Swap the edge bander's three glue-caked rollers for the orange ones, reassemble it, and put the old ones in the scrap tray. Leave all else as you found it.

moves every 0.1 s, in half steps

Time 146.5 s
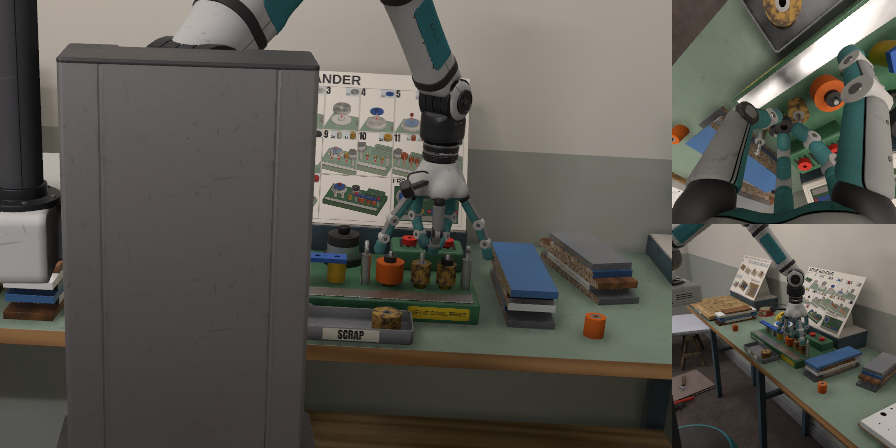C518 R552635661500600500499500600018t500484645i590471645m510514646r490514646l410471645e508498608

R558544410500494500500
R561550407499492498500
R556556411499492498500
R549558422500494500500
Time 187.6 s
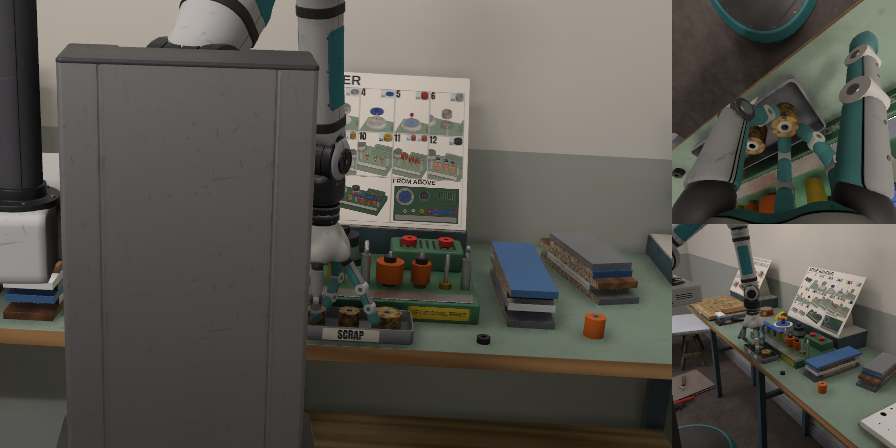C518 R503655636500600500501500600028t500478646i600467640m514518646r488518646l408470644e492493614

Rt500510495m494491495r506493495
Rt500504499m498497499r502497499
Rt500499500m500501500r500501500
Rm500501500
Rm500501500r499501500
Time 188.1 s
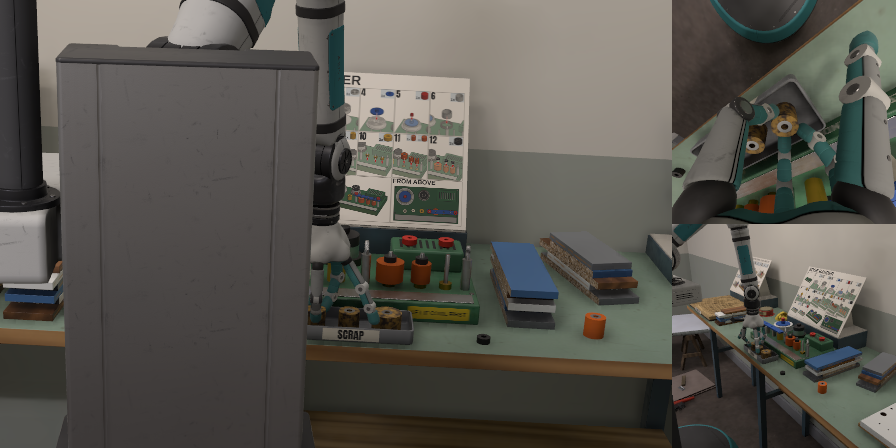C518 R503655636500600500500500600032t500476647i600467640m515520647r487519647l408470644e492493614

R501498497t500500499m500501500
R501494497t500497500m502502500r498502500
R499490498t500492500i504499497m504506500r495506500l493498496
R499480498t500489500i507498495m506508500r494508500l488496492
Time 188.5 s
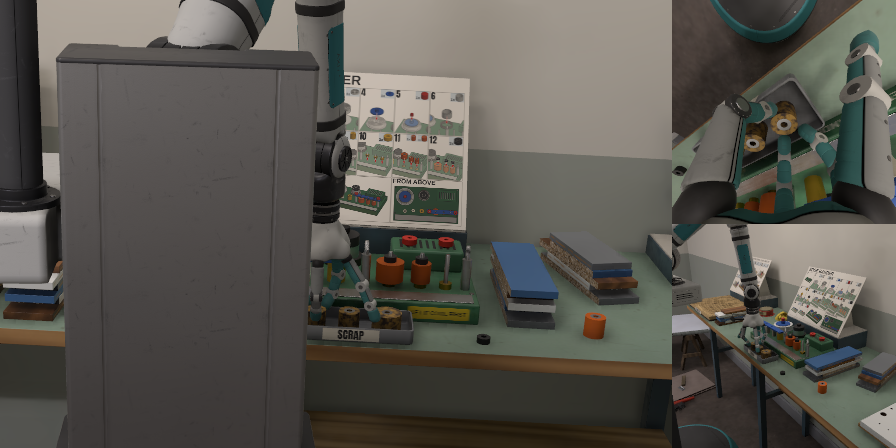C518 R503653636500600501500499600040t500471646i602467639m517523647r484522646l405469643e492492614

R503472498t500488500i510497492m507510500r492510500l488496492
R526466500t500491500i509497493r493509500l489497492
R556462502500502500500i506498494m503505500l490497492
R589468504500504500500l492498493
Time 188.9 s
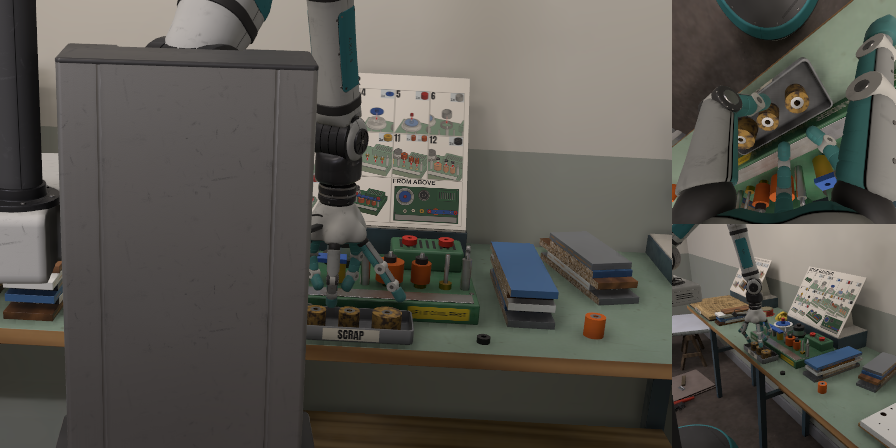C518 R512646637500600501501499600062t500461646i610464632m523531647r477532646l391464633e493488608

R614480506500504500500i504499497r499501500
R625486509498504501500i502499498
R628488509499504498500i504499496
R628488509499504498500
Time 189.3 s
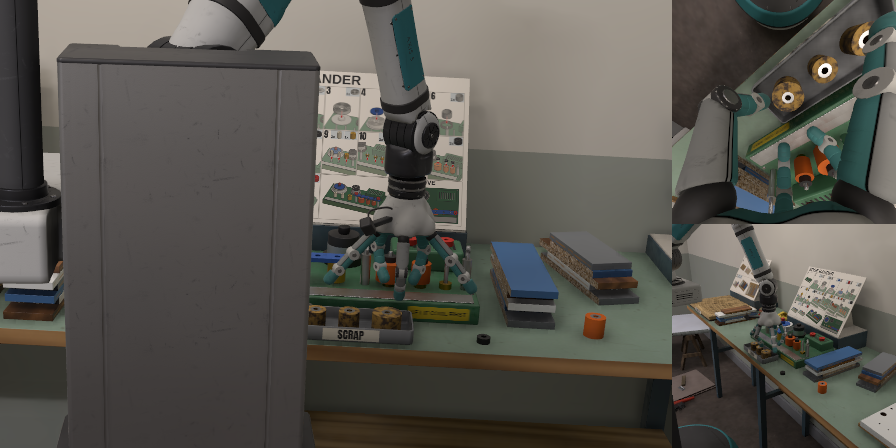C518 R539643639500600500504500600063t500460646i612464630m523532647r476532646l388464629e505491603

R627488508499504498500
R627488508501504497500
R625488509501504497500
R625488509500506500500
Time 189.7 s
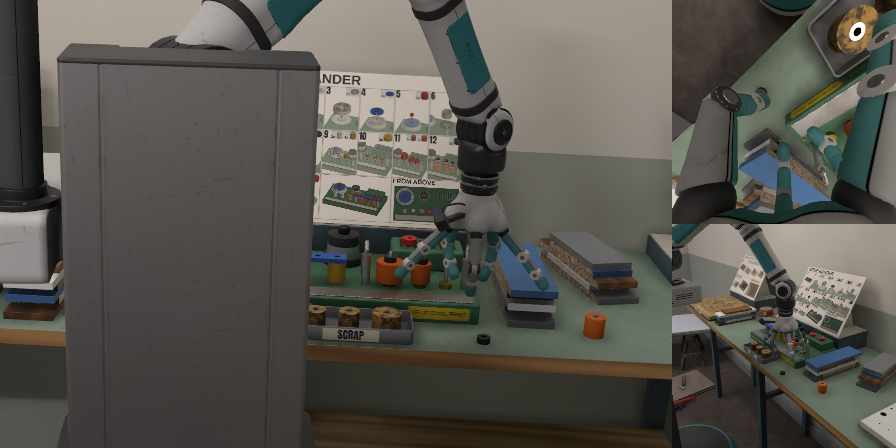C518 R568641642500600500508500600063t500460646i613464629m523532647r476532646l388464629e517498601

R625488509
R625486509501504497500
R625486509501504497500
R621490509501504497500
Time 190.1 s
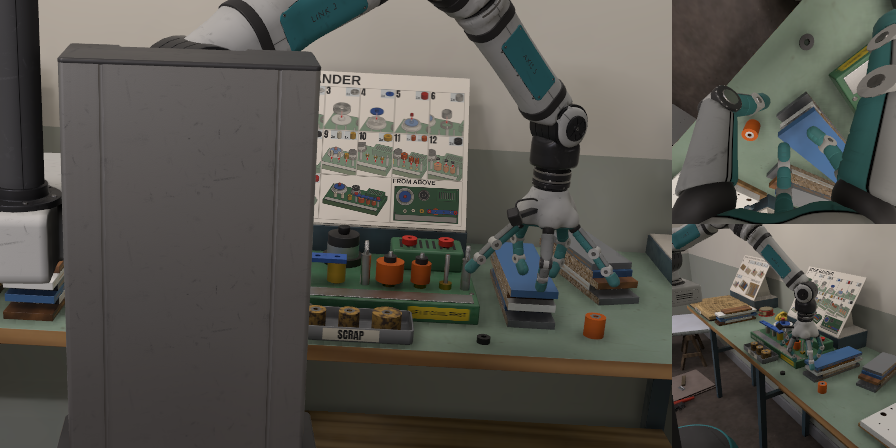C518 R596638644499600500511500599063t500460646i613464629m523532647r476532646l388464629e528511599

R615496508501504497500
R598514507501504497500
R580534505
R553544504502502499500
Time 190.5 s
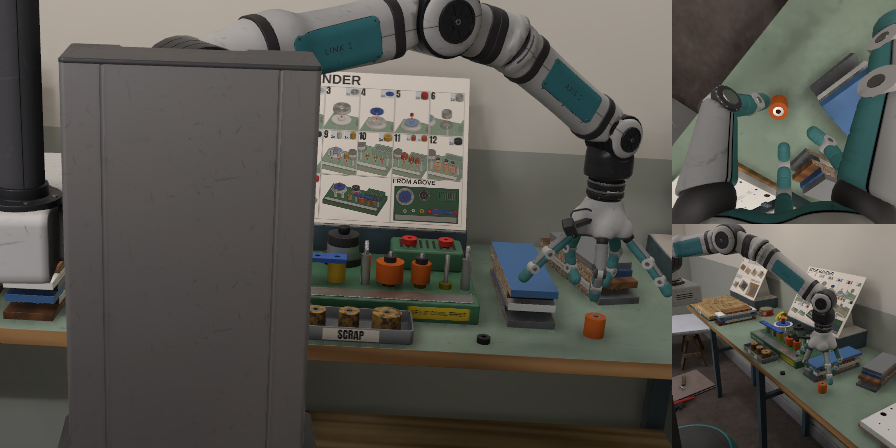C518 R617644646499600500513500599063t500460646i613464629m523532647r476532646l388464629e538532600

R524542501502502499500
R507530500501502497500
R500514500
R498504501
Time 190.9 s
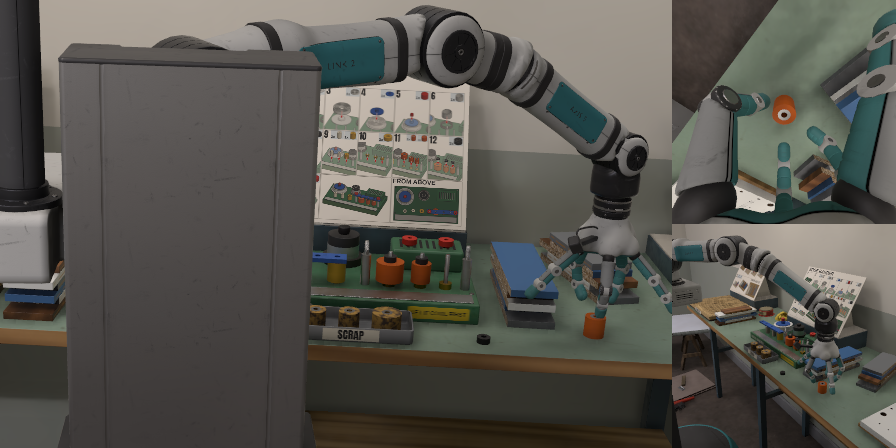C518 R619650646500600500514500599063t500460646i613464629m523532647r476532646l388464629e540542600

hold
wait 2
R498498497
R498500497500498500500t500501500m499498500r501499500
R498512497500492500500t500505500m497495500r503496500
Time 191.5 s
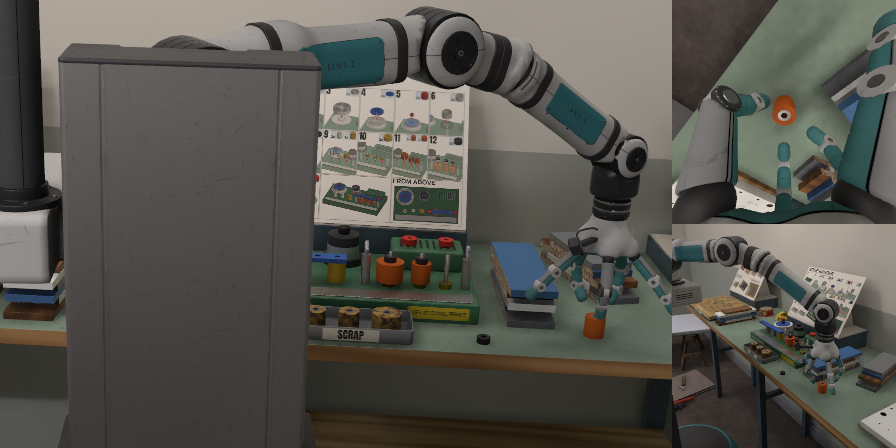C518 R619650646500600500513500599062t500461646i613464629m523531647r477532646l388464629e540542600

R498524497502486499500t500508500m495492500r505493500
R499530498502482499500t500511500m493491500r507491500
R499526498500484500500t500511500m493490500r507490500
R496516498500490500500t500511500m493491500r507490500
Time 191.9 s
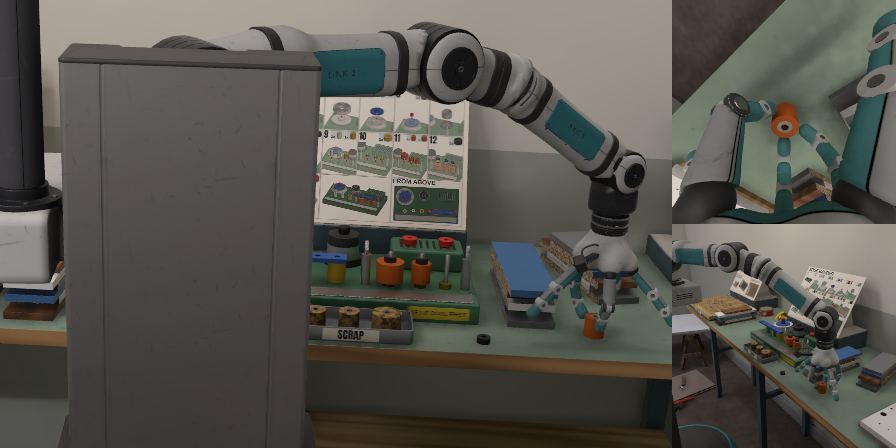C518 R619657646500600500501500600038t500473646i613464629m516521647r484523647l388464629e540548600

Rt500502499i499500501m498497499r502498499
Rt500507497i496501504m495493497r504494497l504501503
R499496498t500512494i494502505m493490494r506492495l506502505
R499494498t500515493i494502505m492489493r507490494l506502505
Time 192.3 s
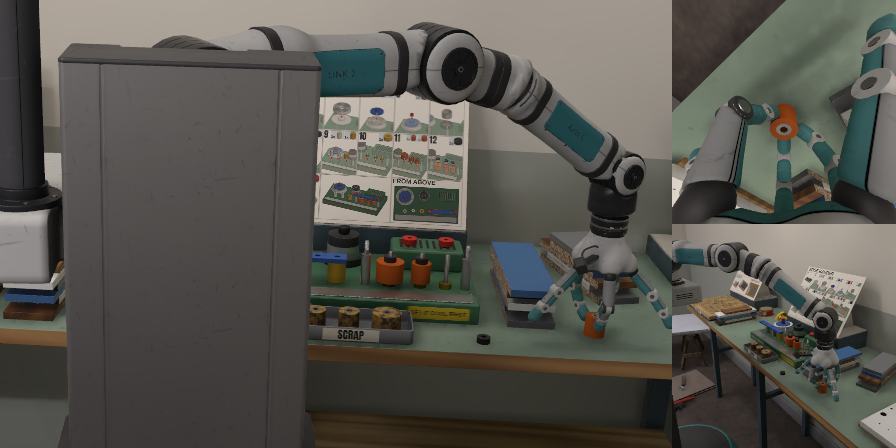C518 R619657646500600500500500600029t500477645i609465633m513518646r487518645l392465633e540548600

R499490498t500513494i494502505r506491495l506502505
R498474497t500508496i494502505m496493496r504494497l506502505
R496458498i494502505l506502504
R499450498i494502504m496493497l506502504
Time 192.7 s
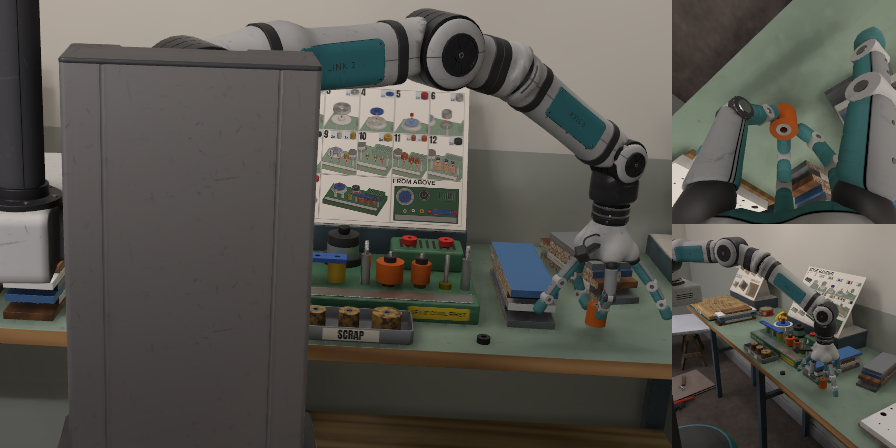C518 R619651646500600501500499600029t500477645i602467638m513518646r487518645l398467638e540543600

R499456498i494502504l506502504
R498474497i494502504l507502504
Ri494502504l507502504
Rl507502504
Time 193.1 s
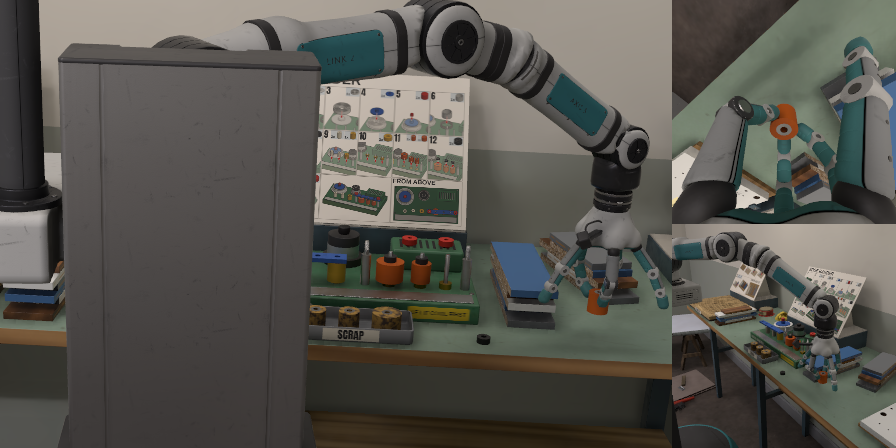C518 R619646646500600500500500600029t500477645i595469643m513518646r487518645l406469642e539539599

hold
Ri499500500l504501502
hold
R497496499
R494496499i498501501
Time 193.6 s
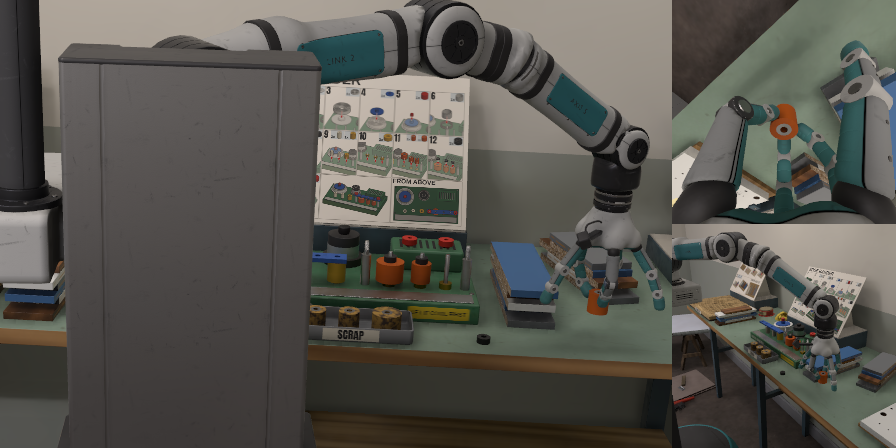C518 R619646646500600500500500600029t500477645i593470643m513518646r487518645l410471645e539539599

hold
hold
hold
R491478501
